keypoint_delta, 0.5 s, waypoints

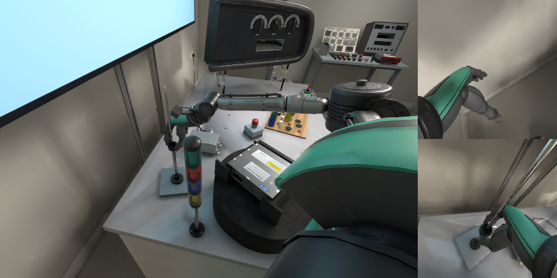R -113 441 495, -22 95 -22, -68 1 73, 29, tips 15 28 123, 23 72 125, 5 72 125, -9 40 58, -21 40 53. L -497 464 48, 1 100 -1, 97 -1 -23, 96, tips 15 12 123, 21 -106 124, 4 -106 125, -13 -107 122, -28 -104 102. Base. Head -42 38. Camera 1411, 2 64 77, 100 -3 0

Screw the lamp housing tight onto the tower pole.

R507498470445501557517501552t502514496i499493498m500491497r499502498l500501499 L500500499500500500500500500 B500500500
